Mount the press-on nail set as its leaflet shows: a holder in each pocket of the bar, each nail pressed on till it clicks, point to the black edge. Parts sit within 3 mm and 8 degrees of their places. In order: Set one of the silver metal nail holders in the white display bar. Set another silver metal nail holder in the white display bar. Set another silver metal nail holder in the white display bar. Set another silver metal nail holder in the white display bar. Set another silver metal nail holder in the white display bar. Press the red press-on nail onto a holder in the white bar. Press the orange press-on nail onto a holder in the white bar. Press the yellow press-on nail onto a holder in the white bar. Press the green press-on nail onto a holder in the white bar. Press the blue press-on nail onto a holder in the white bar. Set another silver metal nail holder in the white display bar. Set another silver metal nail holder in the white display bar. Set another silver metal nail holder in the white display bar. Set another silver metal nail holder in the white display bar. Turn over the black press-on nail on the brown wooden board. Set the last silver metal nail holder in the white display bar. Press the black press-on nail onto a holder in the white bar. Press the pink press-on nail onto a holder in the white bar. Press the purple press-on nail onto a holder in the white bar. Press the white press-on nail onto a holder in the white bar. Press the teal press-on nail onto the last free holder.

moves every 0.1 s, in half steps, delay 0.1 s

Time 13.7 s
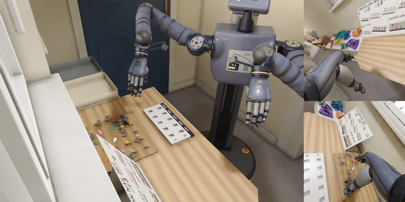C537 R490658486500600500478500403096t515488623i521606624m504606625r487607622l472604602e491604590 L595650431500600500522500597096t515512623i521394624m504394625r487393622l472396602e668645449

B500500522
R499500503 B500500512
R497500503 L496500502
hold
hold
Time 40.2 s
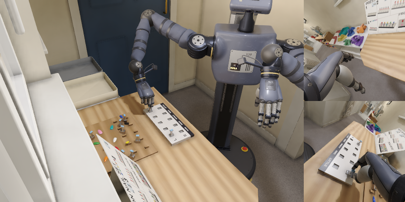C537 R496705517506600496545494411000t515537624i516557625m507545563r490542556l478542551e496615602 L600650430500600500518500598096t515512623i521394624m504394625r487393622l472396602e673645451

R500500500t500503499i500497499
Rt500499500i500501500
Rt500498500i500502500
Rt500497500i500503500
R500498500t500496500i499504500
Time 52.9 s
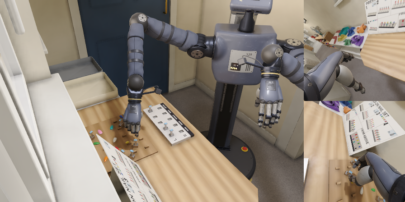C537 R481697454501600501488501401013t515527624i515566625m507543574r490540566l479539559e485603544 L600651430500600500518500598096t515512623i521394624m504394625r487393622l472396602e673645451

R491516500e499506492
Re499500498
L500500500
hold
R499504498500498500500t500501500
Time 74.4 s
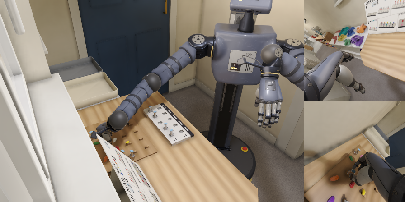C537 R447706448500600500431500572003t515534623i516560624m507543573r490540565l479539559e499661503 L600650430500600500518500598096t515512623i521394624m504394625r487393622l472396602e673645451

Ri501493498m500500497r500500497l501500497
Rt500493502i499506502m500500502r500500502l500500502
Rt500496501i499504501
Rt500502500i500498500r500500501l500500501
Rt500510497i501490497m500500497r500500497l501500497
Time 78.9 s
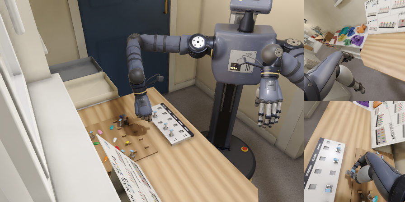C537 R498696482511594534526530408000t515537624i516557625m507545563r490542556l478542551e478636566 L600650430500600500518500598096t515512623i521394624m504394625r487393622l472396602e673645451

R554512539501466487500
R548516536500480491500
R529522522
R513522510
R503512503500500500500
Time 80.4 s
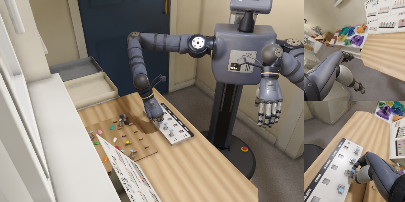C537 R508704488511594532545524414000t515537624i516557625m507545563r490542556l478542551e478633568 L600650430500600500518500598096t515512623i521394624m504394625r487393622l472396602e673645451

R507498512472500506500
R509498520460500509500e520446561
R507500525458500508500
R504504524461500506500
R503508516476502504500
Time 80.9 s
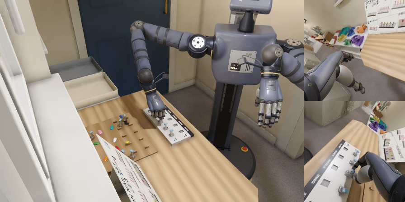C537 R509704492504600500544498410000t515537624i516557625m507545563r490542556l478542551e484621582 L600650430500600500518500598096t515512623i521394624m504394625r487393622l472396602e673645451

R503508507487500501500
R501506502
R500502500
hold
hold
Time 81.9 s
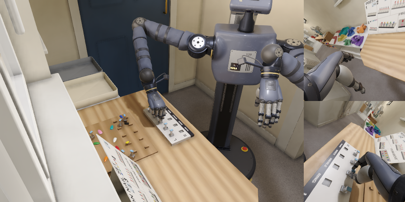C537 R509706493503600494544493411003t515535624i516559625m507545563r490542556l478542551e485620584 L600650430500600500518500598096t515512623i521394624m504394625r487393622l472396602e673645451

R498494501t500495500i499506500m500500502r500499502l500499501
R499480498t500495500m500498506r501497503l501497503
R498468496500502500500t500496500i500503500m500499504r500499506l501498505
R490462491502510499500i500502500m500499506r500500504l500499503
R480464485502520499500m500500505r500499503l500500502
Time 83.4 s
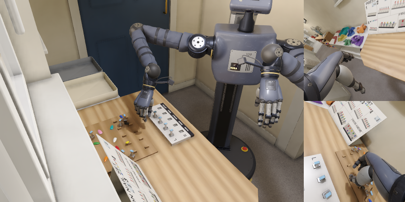C537 R491693476502600497443499418012t515528624i515566625m506543574r490541566l479539560e480629573 L600650430500600500518500598096t515512623i521394624m504394625r487393622l472396602e673645451

R462500462503574501500
R462502464504576500500
R464502463504576500500
R461504460504574500500
R458506459504574500500
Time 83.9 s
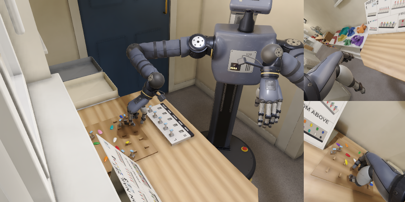C537 R480693465501600498403500475012t515528624i515566625m506543574r490541566l479539560e478649550 L600650430500600500518500598096t515512623i521394624m504394625r487393622l472396602e673645451

R457510458504566500500
R456514454503546501500
R461520460503526501500
R475526478
R490524491501502502500e503502492
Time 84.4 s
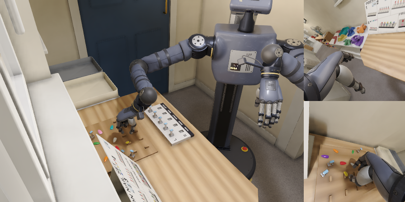C537 R469697455501600500401501513012t515528624i515566625m506543574r490541566l479539560e483658532 L600651430500600500518500598096t515512623i521394624m504394625r487393622l472396602e673645451

hold
R500502500
hold
hold
R499506494500504500500t500503500i500497500
R501514487500508500500
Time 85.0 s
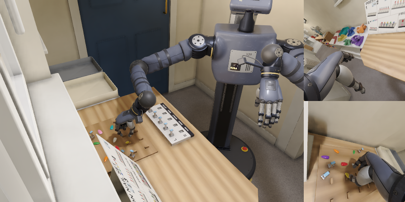C537 R469699455500600500401500513012t515528624i515566625m506543574r490541566l479539560e483658531 L600650430500600500518500598096t515512623i521394624m504394625r487393622l472396602e673645451

R499516483500508500500t500503500i500496500
R498516486500508500500t500503500i500496500
R498518490500506500500i500496500
R498520495t500503500i500496500
R499520498t500503500i500496500
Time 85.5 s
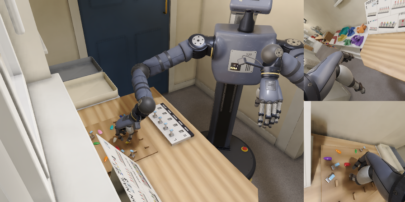C537 R468704451500600500402500520004t515533624i516560625m506543574r490541566l479539560e485660527 L600650430500600500518500598096t515512623i521394624m504394625r487393622l472396602e673645451

R499520498498502501500i501496500
R499520498t500503500i501496500
R500520500t500503500i501496500
R500520500t500503500i500496500
R500518500t500503500i500496500
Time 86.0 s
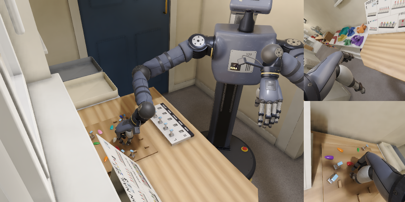C537 R468710451500600500402500521000t515537624i517554625m506543574r490541566l479539560e486663527 L600650430500600500518500598096t515512623i521394624m504394625r487393622l472396602e673645451

R501510506t500503501i500497500
R502502514t499503501
R503498516t500505500
R503500516t500505498i501494498l500500499
R504500514t501508497i502491497m500500498r500500498l500500498
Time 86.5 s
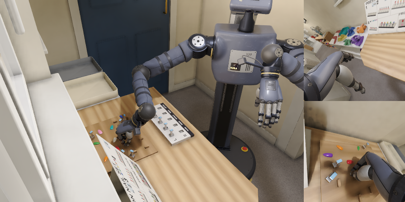C537 R468712453500600500402500521000t515541625i517552626m506543574r490541566l479539560e485663530 L600650430500600500518500598096t515512623i521394624m504394625r487393622l472396602e673645451

R506500513t501511495i502488495m500500497r500500497l501500497
R504498514i502487495m500500497r500500497
R503498516m500500497r500500497l501501497
R503500516m500500497r500500497
R502502514i502488496m500500497r500500497l500500498
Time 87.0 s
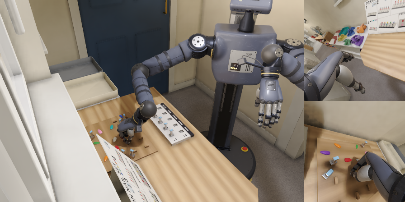C537 R470711457500600500402500521000t515541624i517550625m506543570r490540562l479540555e484662533 L600650430500600500518500598096t515512623i521394624m504394625r487393622l472396602e673645451

R502502510m500500497r500500497l500500498
R501502508m500500497l500500498
Rt501507498i501496498m500501498r500501499l500501499
R502500504m500501500r499501501l500501501
R502486504m500500502l500500502
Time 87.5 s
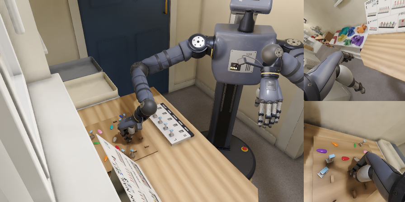C537 R470711459500600499402500521000t515539624i517549625m506544566r490541559l479540553e483661535 L600650430500600500518500598096t515512623i521394624m504394625r487393622l472396602e673645451

R499470503t501508498m500499503r500500502
R499450498t501508498i500497499m500499503r500500502l500499502
R501440497t501507498i500498499m500500503r500500502
R501442497t501506499i500499500m500500503r500500502l501500502e495478493
R499454498i500499500r500500502l501500502
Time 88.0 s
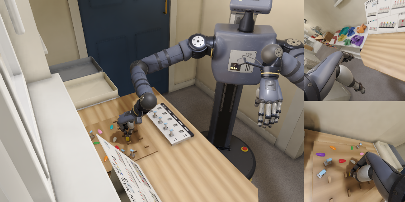C537 R470700459500600499402500521000t515539625i517549625m506543570r490541562l478540556e482657534 L600650430500600500518500598096t515512623i521394624m504394625r487393622l472396602e673645451

R499474498t501505499i500499500m500500502r500499502
Rt501512496i501491497m500500499r500499500l501500500
Rt501513496i502489496m500500497r500500497l500500498
Rt501511497i501491497
Rm500500497r500500497l500500498
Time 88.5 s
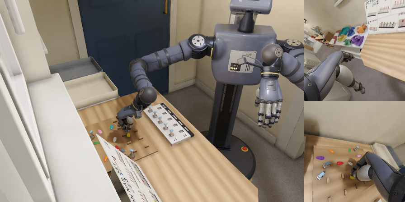C537 R470695459500600500402500521000t514541625i517550625m506543570r490540562l479540556e482656534 L600650430500600500518500598096t515512623i521394624m504394625r487393622l472396602e673645451

Rt501509497i501492497m500500497r500501498l500501498
Rt501508497i501493498m500501498
Rt501503499i500499500m500500501r500501501l500500501
Rm500500504r500500503l501499503
Rt502513496i502489496m500500502r500500501l501500501
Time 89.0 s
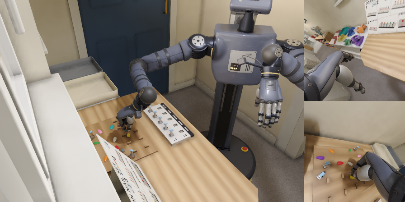C537 R470696459500600500402500521000t514540625i516552626m506543569r490541561l479540555e482656534 L600650430500600500518500598096t515512623i521394624m504394625r487393622l472396602e673645451

Ri502487496m500501498r500501498l500501498
Rm500500497r500500497l500500498
Rt502510496i502490496m500500497r500500497l500500498
Rt501502499i500501500m500500501r500500501l501500500
Ri500501500m500500504r500499503l500499503
Rm500500505r500499505l500499504
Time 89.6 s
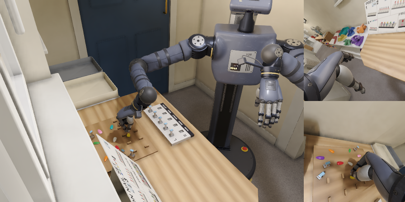C537 R470696459500600500402500521000t514539625i517550625m506544567r490541560l479540554e482656534 L600650430500600500518500598096t515512623i521394624m504394625r487393622l472396602e673645451

Rm500500505r500499504l500499504
Rr500500503
Rm500500502r500500502
Rl500500501
Rm500500501
Rr500500501
hold
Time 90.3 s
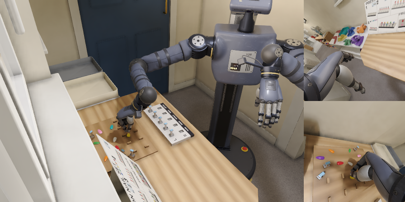C537 R470696459500600500402500521000t514539625i517550625m506544574r490540566l478539559e482656534 L600650430500600500518500598096t515512623i521394624m504394625r487393622l472396602e673645451

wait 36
R501490506
R501482513500496500500t501502500i499502501
R499484518500480500500t501500500i499505501
R499492522500460500500t501499499i499506500
R500496520500444500500t501498499
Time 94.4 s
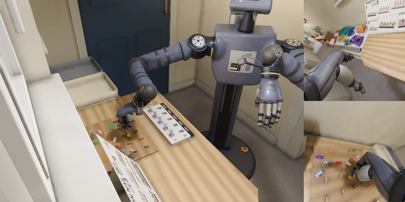C537 R470693462500600500400500510000t514539625i516553626m506544574r490540566l478539559e479653541 L600650430500600500518500598096t515512623i521394624m504394625r487393622l472396602e673645451

R501496517498434501500
R501498513498430501500i500501500
R500498511498428501500
R500500511497428499500
R501500513497430499500
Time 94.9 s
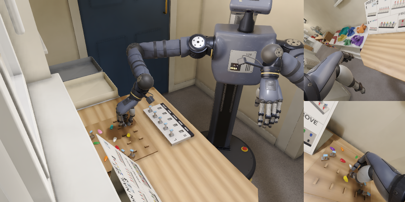C537 R470693466499600499414499448000t515537624i516556625m506544574r490540566l478539559e477640562 L600650430500600500518500598096t515512623i521394624m504394625r487393622l472396602e673645451

R501500513498430501500
R501502513498428501500
R499504512498430501500
R496504511498434501500
R499510512498446501500
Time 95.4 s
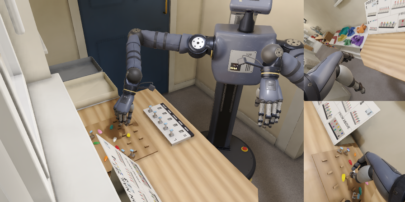C537 R470693470499600498465498406000t515537624i516556625m506544574r490540566l478539559e480629572 L600650430500600500518500598096t515512623i521394624m504394625r487393622l472396602e673645451

R499518513497460499500
R499526512498478501500
R498528505
R501520502
hold
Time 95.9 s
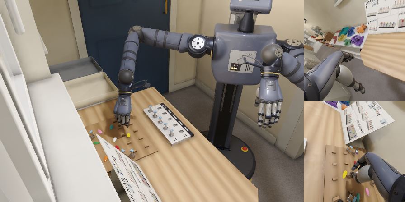C537 R470699472499600497489497401000t515537624i516556625m506544574r490540566l478539559e480628573 L600650430500600500518500598096t515512623i521394624m504394625r487393622l472396602e673645451

hold
hold
R500516496
R499534494
R498542496
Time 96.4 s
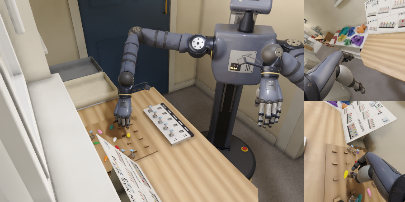C537 R470703471499600497489496401000t515537624i516556625m506544574r490540566l478539559e479629572 L600650430500600500518500598096t515512623i521394624m504394625r487393622l472396602e673645451

R500542500
R500538500
R500532500
R500520500
hold
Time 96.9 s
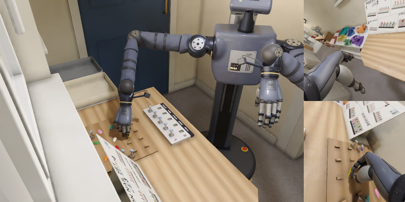C537 R470712471499600497489496401000t515537624i516556625m506544574r490540566l478539559e478633569 L600650430500600500518500598096t515512623i521394624m504394625r487393622l472396602e673645451

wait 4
R500502500
hold
R500502500500498500500
R501502497500490500500t500500501
R499502494501480497500
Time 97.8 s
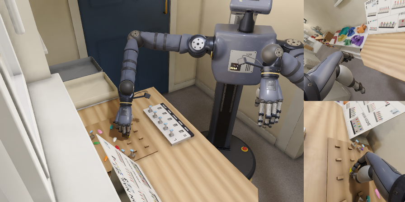C537 R470712471499600496491496401000t515537624i516556625m506544574r490540566l478539559e478633569 L600650430500600500518500598096t515512623i521394624m504394625r487393622l472396602e673645451

R500502491501472497500
R501502488500468500500i499502501
R501502488500464500500t501502499
R501502487500464500500
R501500487498464501500
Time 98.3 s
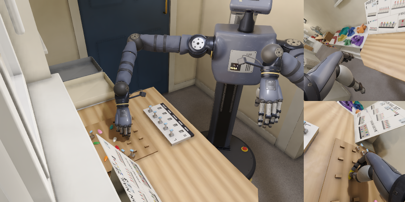C537 R470712469501600497519497402000t515537625i516557626m506544574r490540566l478539559e478638565 L600650430500600500518500598096t515512623i521394624m504394625r487393622l472396602e673645451

R504502489500464500500i500499500
R505502491500464500500
R504502489499468498500i500499499
R501502493499480498500t499501499
R501502497
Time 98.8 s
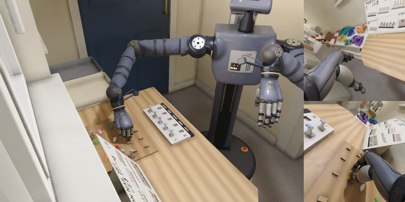C537 R471712466502600497549496413000t516537624i516556625m506544574r490540566l478539559e477644559 L600650430500600500518500598096t515512623i521394624m504394625r487393622l472396602e673645451

hold
hold
Rt500504499i501496499m500500499r500500499
R500498500t501508498i502491497m500500497r500500497l501500497
R500482500500506500500t501509497
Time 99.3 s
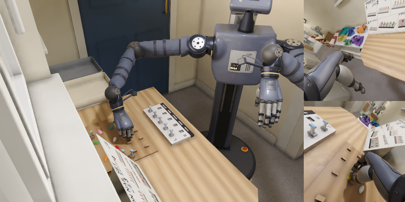C537 R471712466502600497550496413000t515539624i517554625m506544573r490540565l478539559e477644559 L600650430500600500518500598096t515512623i521394624m504394625r487393622l472396602e673645451

R499466498500514500500t500506498m500500497r500500497
R500466500503538501500t500496501i499504501m500500503r500500502l500500502
R503510501500496500500r500500502
Rt500497501
Rr500500501l500500501
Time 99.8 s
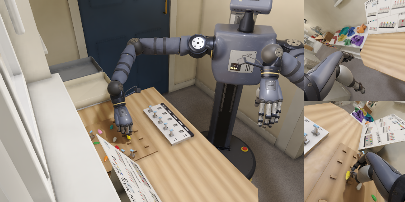C537 R471710466502600497546497411000t515538624i517555625m506544574r491540565l479539559e477643560 L601650430500600500518500598096t515512623i521394624m504394625r487393622l472396602e673645451

Rl500500501
hold
R501492502t500495500i499506500
R500478500500506500500
R499468498500518500500
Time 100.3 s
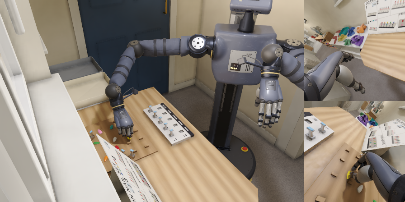C537 R471709466502600497546497411002t515535624i516559625m506544575r491540566l479539560e477642561 L600650430500600500518500598096t515512623i521394624m504394625r487393622l472396602e673645451

R500474500502544499500
R501482502502564499500
R503488501502566499500
R502490499502564499500
R502492499502564499500
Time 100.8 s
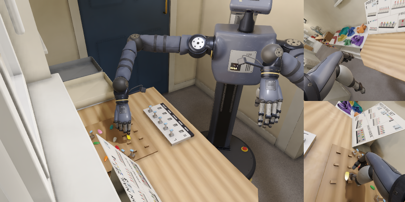C537 R471703466501600498500498400005t515532624i516561625m506544575r491540566l479539560e478635567 L600650430500600500518500598096t515512623i521394624m504394625r487393622l472396602e673645451

R500490500502564499500
R500490500502566499500
R499490498501572502500
R499488498501576502500
R497486499500578500500
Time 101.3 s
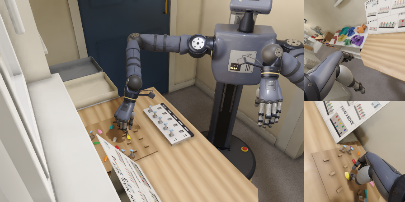C537 R471701466500600499441499420005t515532624i516561625m506544575r491540566l479539560e478637564 L600650430500600500518500598096t515512623i521394624m504394625r487393622l472396602e673645451

R497486499502572499500
R494484501503554501500
R493488503503534501500
R493504505
R493516505
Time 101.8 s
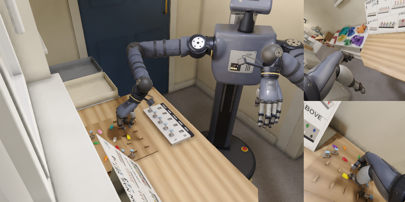C537 R470697466500600499409499458005t515532624i516561625m506544575r491540566l479539560e477645557 L600650430500600500518500598096t515512623i521394624m504394625r487393622l472396602e673645451

hold
R498504501
hold
hold
R499524503500498500500
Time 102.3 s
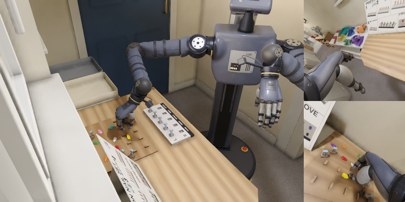C537 R469699467500600500409500458005t515532624i516561625m506544575r491540566l479539560e477645557 L600650430500600500518500598096t515512623i521394624m504394625r487393622l472396602e673645451

R496548502500496500500
R496554502500496500500
R501546502
R501528502
R500514500
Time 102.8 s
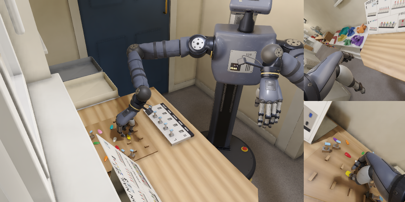C537 R468711467500600500410500456005t515532624i516561625m506544575r491540566l479539560e478647557 L600650430500600500518500598096t515512623i521394624m504394625r487393622l472396602e673645451

R500508500
R500506500
R500506500
R502506499
R502506499
